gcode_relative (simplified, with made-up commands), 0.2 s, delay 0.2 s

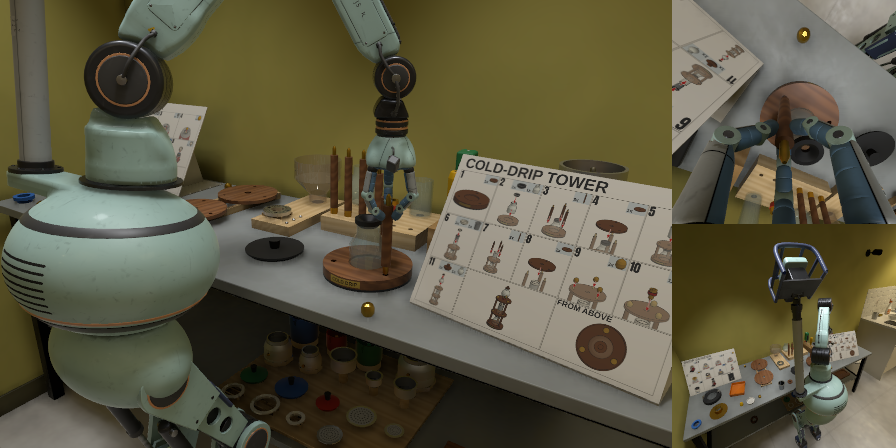R 271 -329 159, 0 0 -100, 0 100 0, 14, tips 0 -15 146, 14 8 145, -12 7 146. Base. Camera -582 -761 473, 79 51 -34, 54 -84 0

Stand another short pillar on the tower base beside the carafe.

G91 G1 X0.1 Y0.1 Z-4.8 A0.0 B0.0 C0.0 S0.5
